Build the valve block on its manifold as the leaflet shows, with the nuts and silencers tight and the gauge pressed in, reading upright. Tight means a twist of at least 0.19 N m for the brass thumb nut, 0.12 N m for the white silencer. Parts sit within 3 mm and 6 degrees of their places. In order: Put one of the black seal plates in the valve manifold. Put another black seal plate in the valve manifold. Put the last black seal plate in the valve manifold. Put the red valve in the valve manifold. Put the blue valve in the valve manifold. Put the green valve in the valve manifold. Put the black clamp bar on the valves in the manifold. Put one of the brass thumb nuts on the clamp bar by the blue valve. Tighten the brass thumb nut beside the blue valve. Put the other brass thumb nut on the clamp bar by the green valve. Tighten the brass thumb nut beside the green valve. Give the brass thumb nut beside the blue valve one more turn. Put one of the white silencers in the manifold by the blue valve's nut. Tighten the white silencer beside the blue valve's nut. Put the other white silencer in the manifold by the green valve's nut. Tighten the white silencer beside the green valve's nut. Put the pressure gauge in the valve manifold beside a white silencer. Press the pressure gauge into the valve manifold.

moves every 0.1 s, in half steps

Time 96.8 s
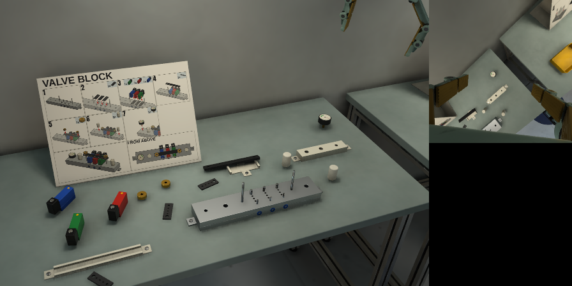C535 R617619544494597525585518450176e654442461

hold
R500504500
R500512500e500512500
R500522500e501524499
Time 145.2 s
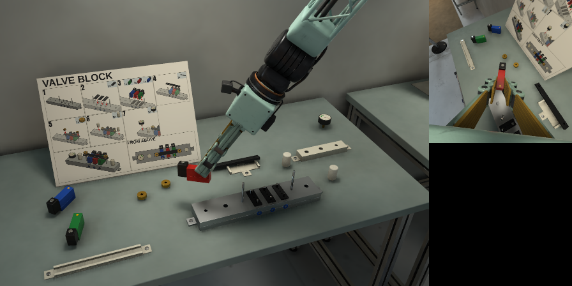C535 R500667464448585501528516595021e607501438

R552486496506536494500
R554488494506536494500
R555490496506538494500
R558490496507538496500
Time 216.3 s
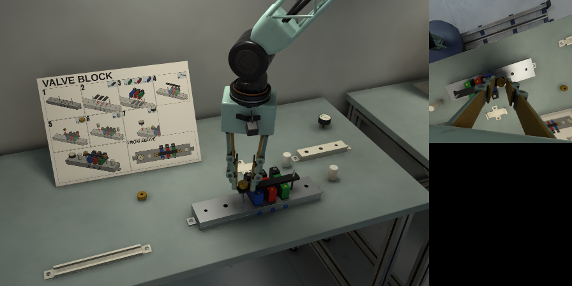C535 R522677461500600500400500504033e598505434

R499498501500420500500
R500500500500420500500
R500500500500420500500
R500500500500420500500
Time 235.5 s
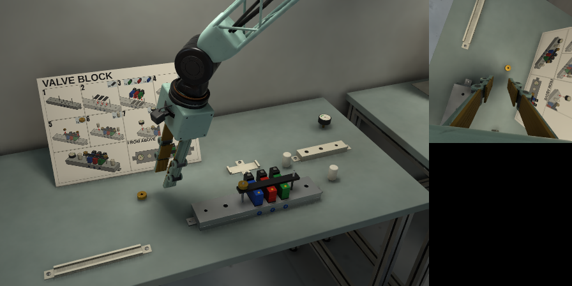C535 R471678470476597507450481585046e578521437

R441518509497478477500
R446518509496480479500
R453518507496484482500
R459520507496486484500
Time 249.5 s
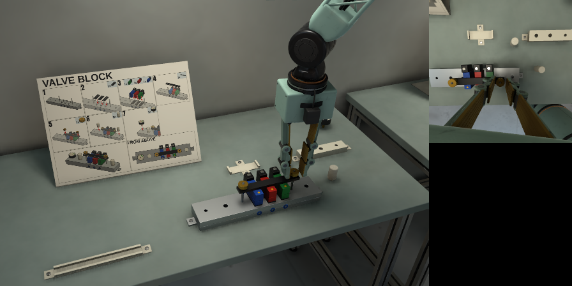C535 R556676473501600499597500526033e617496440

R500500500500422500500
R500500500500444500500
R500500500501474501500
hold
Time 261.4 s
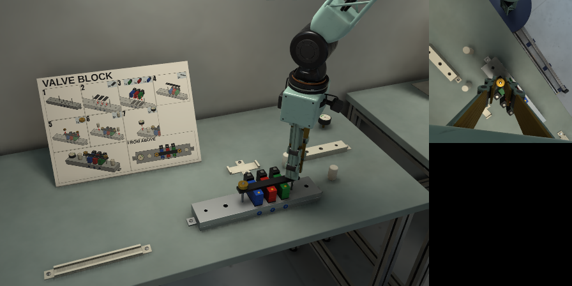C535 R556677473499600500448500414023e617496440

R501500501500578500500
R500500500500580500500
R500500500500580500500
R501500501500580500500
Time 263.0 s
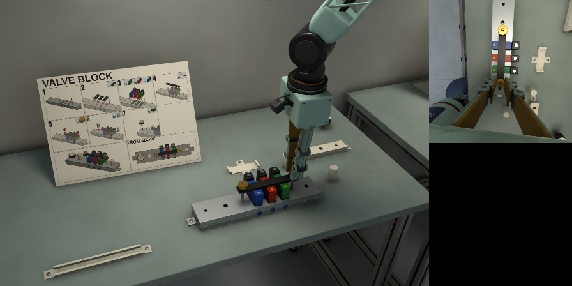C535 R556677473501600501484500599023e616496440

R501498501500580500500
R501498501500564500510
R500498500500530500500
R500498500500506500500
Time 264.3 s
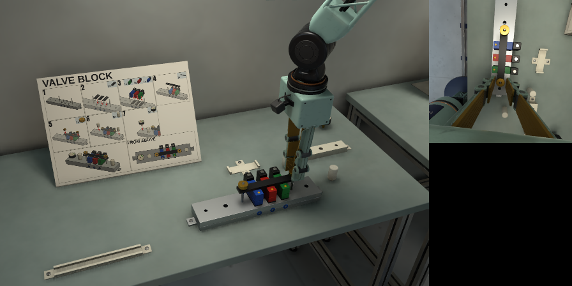C535 R556677473500600501466500594033e616496440

R500500500500422500500
R500500500500420500500
R500500500500420500500
R500500500500422500500
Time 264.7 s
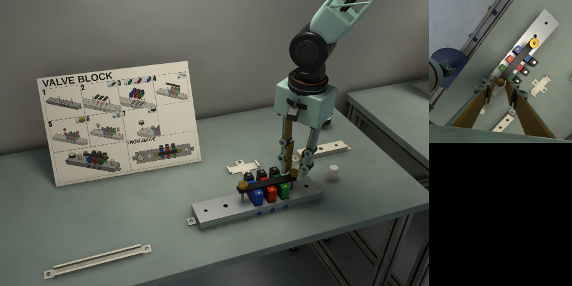C535 R556677473500600501418500557033e617496440

R500500500500422500500
R500500500500422500500
R500500500500422500500
R500500500500422500500
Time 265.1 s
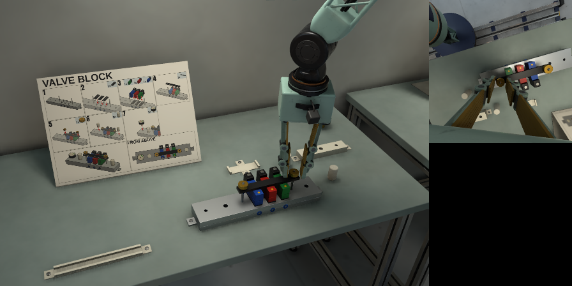C535 R556677473499600501400499500033e617496440

R500500500500422500500
R500500500500422500500
R500500500500422500500
R500500500500422500500
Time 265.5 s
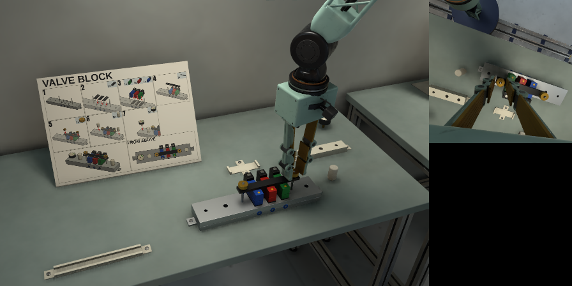C535 R556677473499600500418499443033e617496440

R500500500500420500500
R500500500500420500500
R500500500500422500500
R500500500500422500500
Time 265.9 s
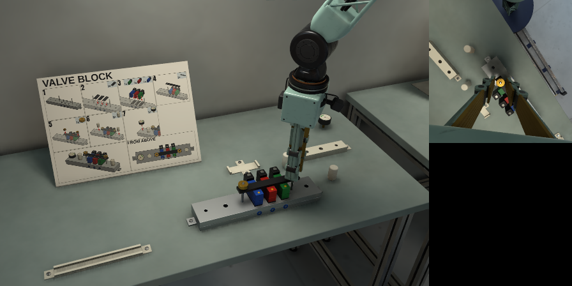C535 R556677473499600500465499406033e617496440

R500500500501422499500
R500500500501422499500
R500500500500422500500
R501500501500422500500
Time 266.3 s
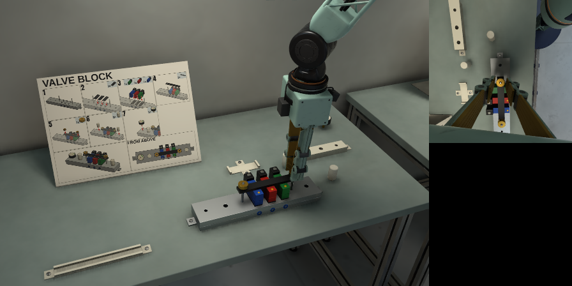C535 R556677473500600500525500403033e617496440

R500500500500422500500
R500500500500422500500
R500500500500420500500
R500500500500420500500
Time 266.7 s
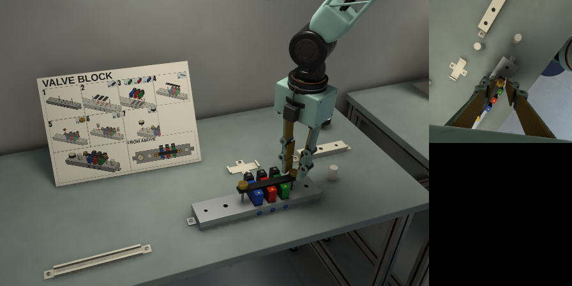C535 R556677473500600500576500435033e617496440

R500500500500422500500
R500500500500422500500
R500500500500422500500
R500500500500422500500
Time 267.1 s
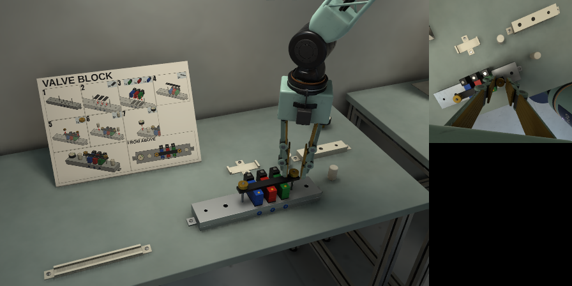C535 R556677473500600500599500490033e616496440

R500500500500422500500
R500500500500422500500
R500500500500422500500
R500500500500432500500
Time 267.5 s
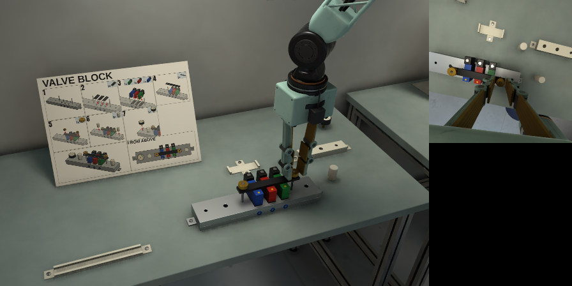C535 R556677473501600500591500542033e616496440

R500500500500462500500
R500500500500488500500
hold
R500500500500502500467
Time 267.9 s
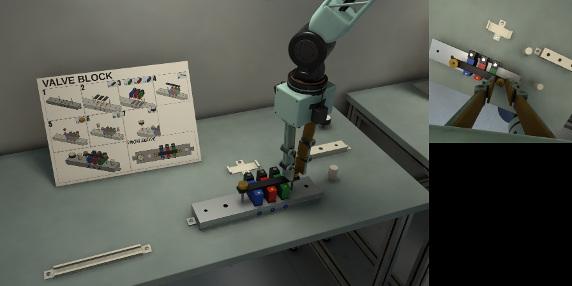C535 R556677473501600500582500557033e616496440

hold
hold
hold
hold
hold
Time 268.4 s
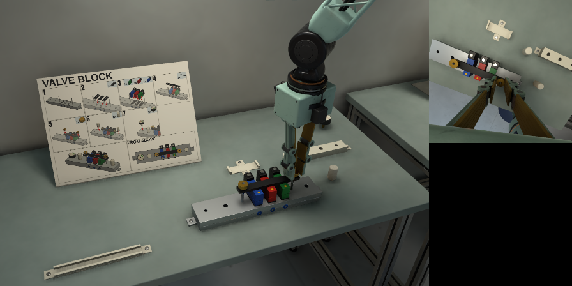C535 R556677473500600500583500556024e616496440

R501500501500510500500
R501500501500540500500
R501500501500568500500
R501500501500578500500
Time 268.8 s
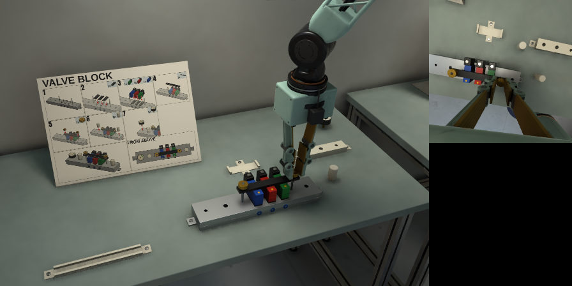C535 R556677473500600500595500531023e616496440

R501500501500580500500
R501500501500580500500
R501500501500580500500
R501500501500580500500
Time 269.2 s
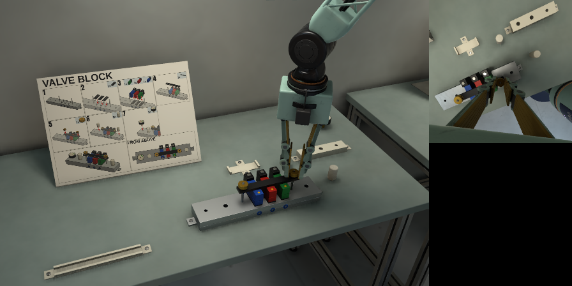C535 R556677473500600500596500472023e616496440

R501498501500580500500
R501498501500580500500
R501498501500580500500
R501498501500580500500
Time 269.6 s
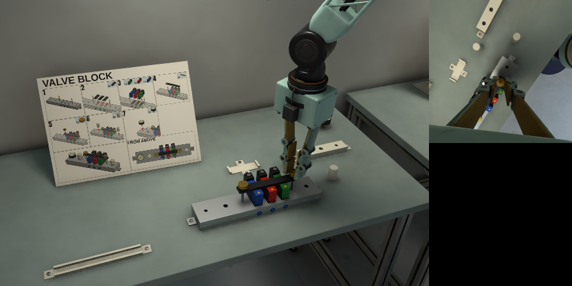C535 R556677473500600500563500422023e617496440

R501498501500580500500
R501498501500580500500
R501498501500580500500
R501498501500580500500
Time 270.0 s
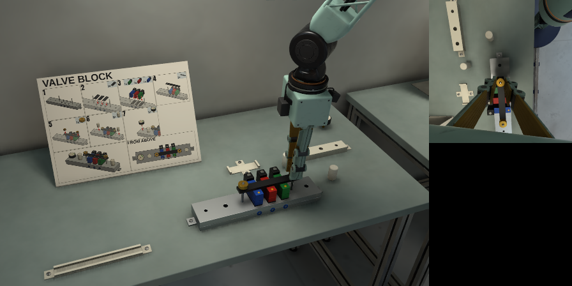C535 R556677473500600500507500400023e617496440

R501498501500580500500
R501498501500580500500
R501498501500580500500
R501498501500580500500
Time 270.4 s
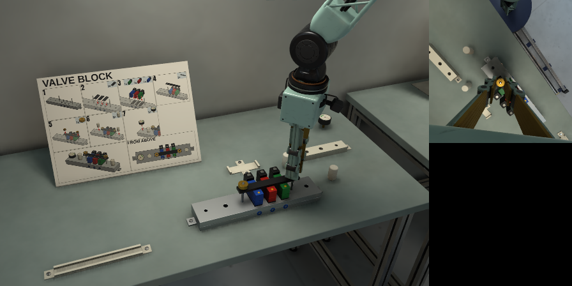C535 R556677473499600500448500414023e617496440

R501498501500580500500
R500498500500580500500
R500498500500580500500
R501498501500580500500
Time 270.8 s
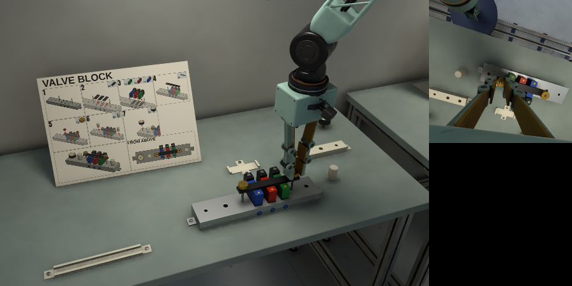C535 R556677473500600500409500459023e617496440

R501498501500580500500
R501498501500578500500
R500498500500578500500
R500498500500580500500
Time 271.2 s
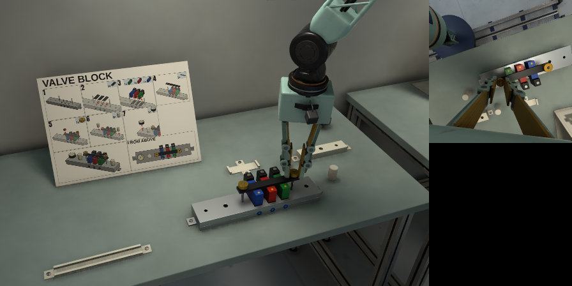C535 R556677473500600501402500519023e616496440

R500498500500580500500
R501498501500578500500
R501498501500578500500
R500498500500578500500
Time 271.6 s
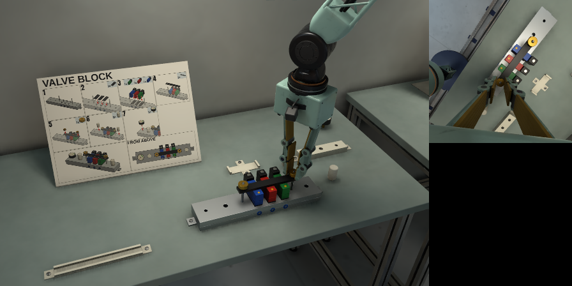C535 R556677473500600501430500572023e616496440

R500498500500578500500
R500498500500578500500
R501498501500580500500
R501498501500580500500
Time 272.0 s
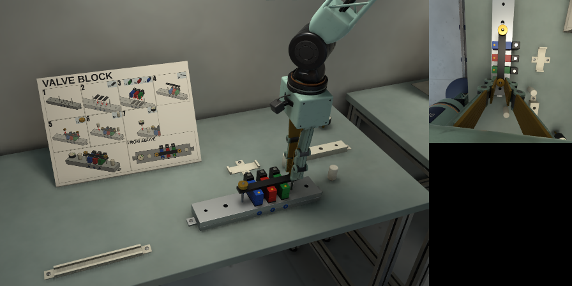C535 R556677473500600500484500599023e616496440

R500498500500578500500
R500498500500562500510
R500498500500532500500
hold
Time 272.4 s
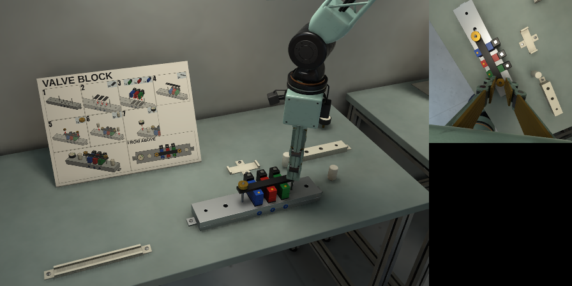C535 R556677473501600500528500596033e616496440

hold
hold
hold
R500500500500466500500
R500500500500432500500
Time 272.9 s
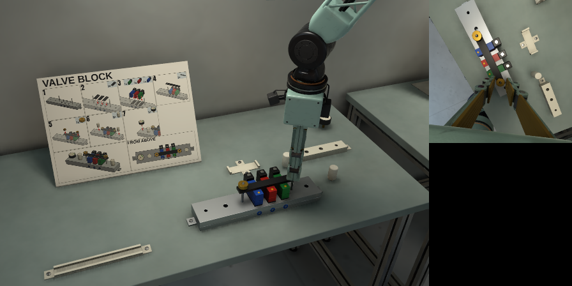C535 R556677473501600500518500598033e616496440

R500500500500420500500
R500500500500420500500
R501500501500422500500
R501500501500422500500
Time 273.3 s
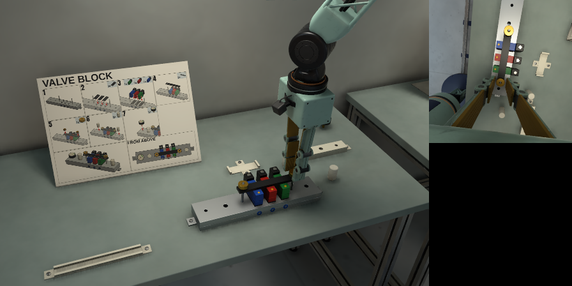C535 R556677473500600501458500591033e616496440

R500500500500422500500
R500500500500422500500
R500500500500422500500
R500500500500420500500
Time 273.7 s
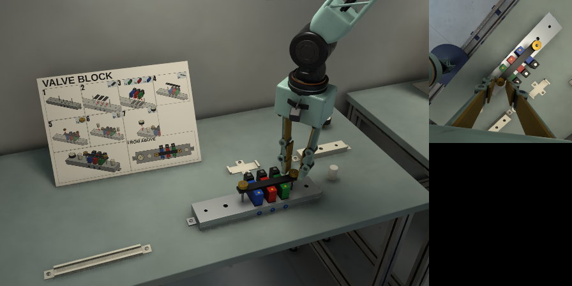C535 R556677473500600501414500551033e617496440

R500500500500420500500
R500500500500422500500
R500500500500422500500
R500500500500422500500
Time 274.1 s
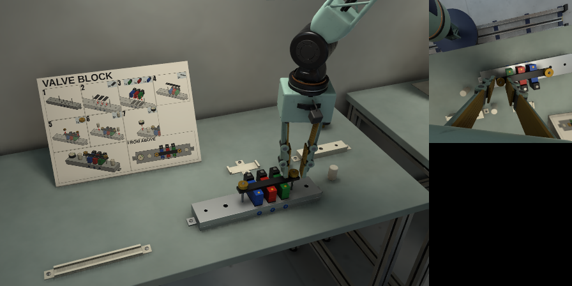C535 R556677473500600500400500492033e617496440

R500500500500422500500
R500500500500422500500
R500500500500422500500
R500500500500422500500
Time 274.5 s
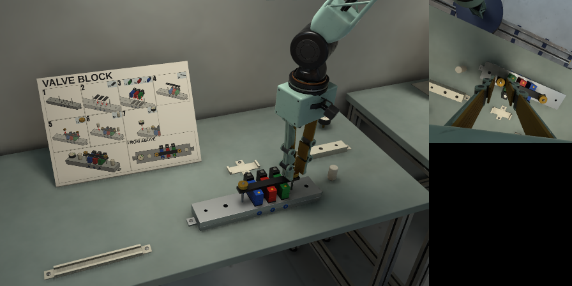C535 R556677473499600500418499443033e617496440

R500500500500422500500
R500502500500420500500
R500502500500420500500
R500500500500422500500
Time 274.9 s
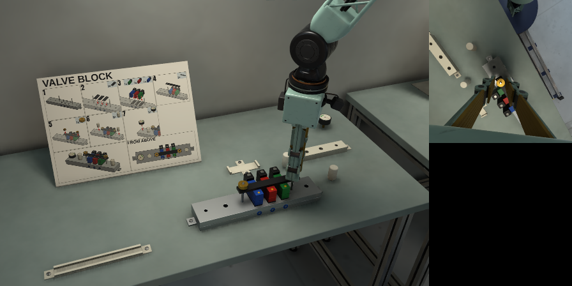C535 R556677473499600499473499404033e617496441

R500498500500422500500
R500500500500422500500
R500500500500422500500
R500500500500422500500
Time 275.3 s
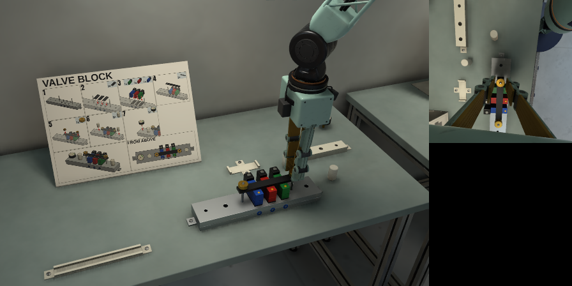C535 R556677473500600499532499405033e617496441

R500500500501420501500
R500502500501420501500
R501500499500422500500
R500500500500422500500
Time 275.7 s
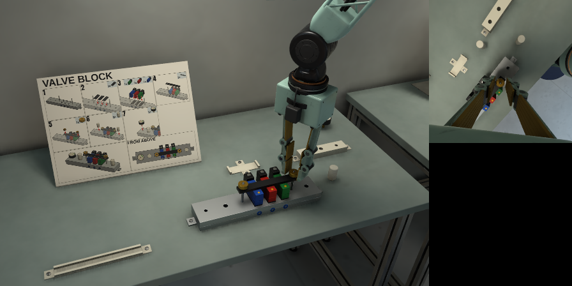C535 R556677473500600499581500441033e617496441

R500500500500422500500
R500500500500422500500
R500500500500422500500
R500500500500422500500
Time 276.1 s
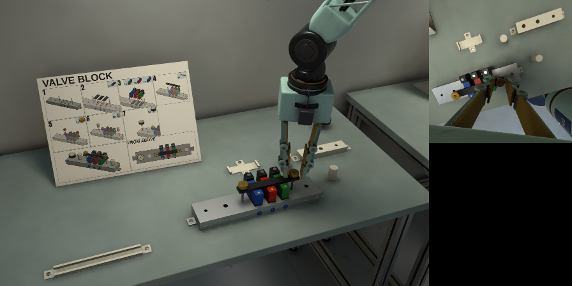C535 R556677473500600499600500497033e616496441

R500502500500422500500
R500500500500420500500
R500500500500432500500
R500500500500462500500
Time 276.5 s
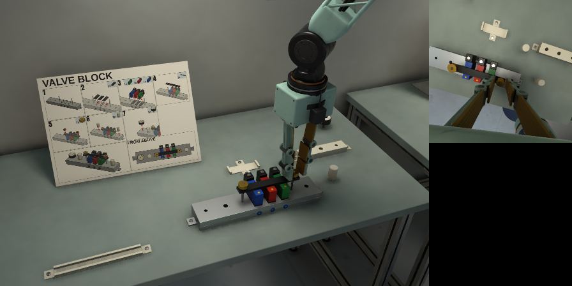C535 R556677473501600499588500548033e616497441

hold
hold
R500500500500502500467
hold
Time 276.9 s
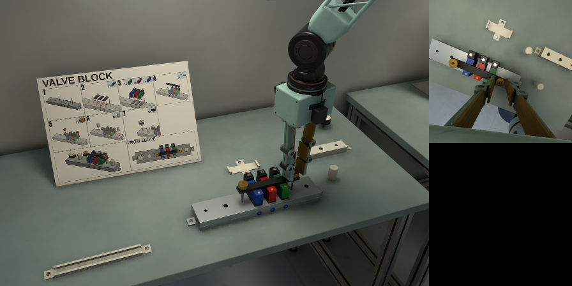C535 R556677473501600500582500557033e616497441

hold
hold
R501500501500510500500
R501500501500540500500
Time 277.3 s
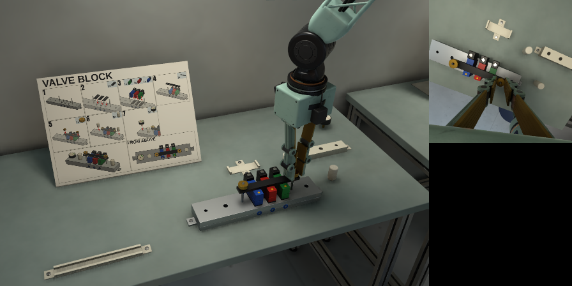C535 R556677473501600499583500556023e616497441

R501500501500568500500
R501500501500578500500
R501500501500580500500
R501500501500580500500
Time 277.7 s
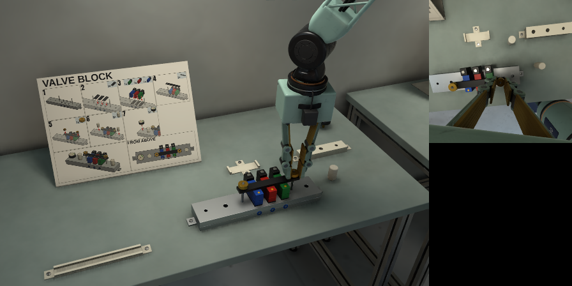C535 R556677473500600499600500502023e616497441

R501500501501580499500
R501500501501580499500
R501500501500580500500
R501500501500580500500
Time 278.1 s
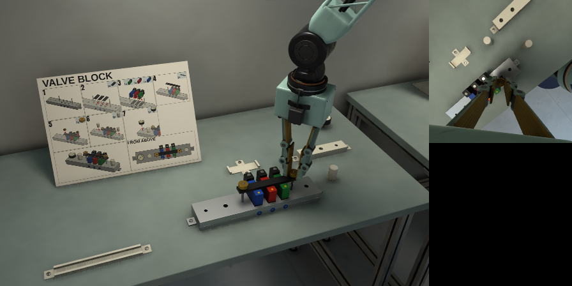C535 R556677473500600500587500451023e616497441

R501500501500580500500
R501500501500580500500
R501500501500580500500
R501500501500580500500
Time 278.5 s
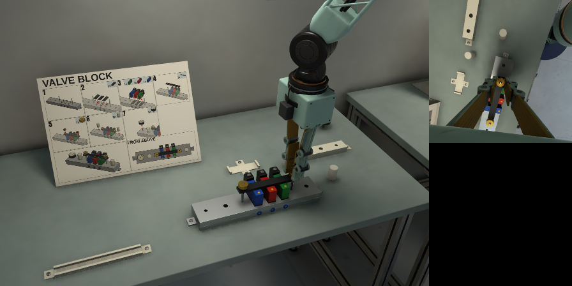C535 R556677473499600500536500407023e616496441

R501498501500580500500
R503498500499578499500
R503498500499578499500
R503498500500580500500
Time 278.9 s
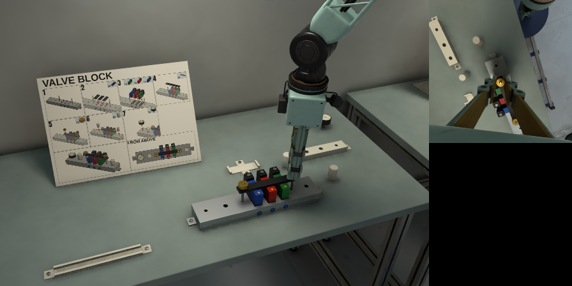C535 R556677473499600500477500403023e617496440

R503498500500580500500
R503498500499580499500
R503498500499580499500
R503498500500580500500
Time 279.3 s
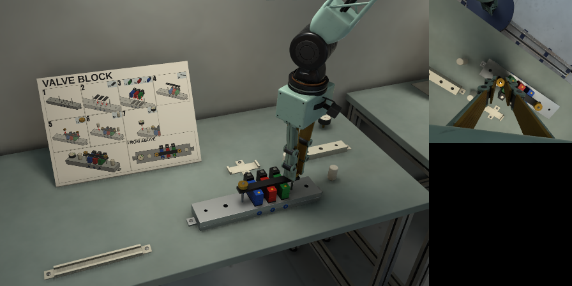C535 R556677473499600500430500428023e616496440

R501498499500580500500
R501498499500580500500
R501498499500578500500
R501498499499578499500
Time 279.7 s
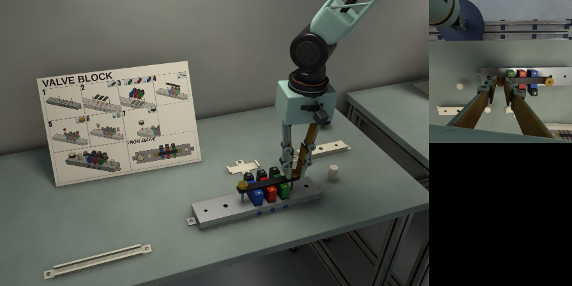C535 R556677473500600501402500481023e616496440

R501498499499580501500
R500498500499580501500
R500498500500578500500
R500498500500578500500
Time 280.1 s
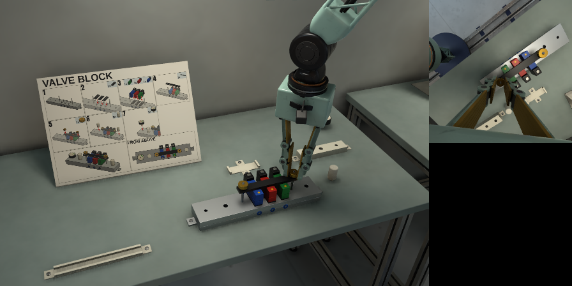C535 R556677473500600501409500541023e616496440

R500498500499578501500
R500498500499580501500
R500498500500580500500
R500498500500578500500
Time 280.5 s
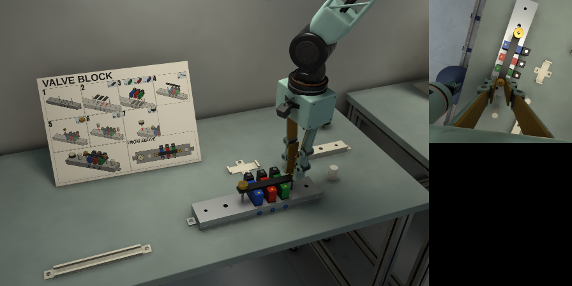C535 R556677473500600501455500589023e616496440

R500498500500578500500
R500498500500578500500
R500498500500578500500
R500498500500564500510
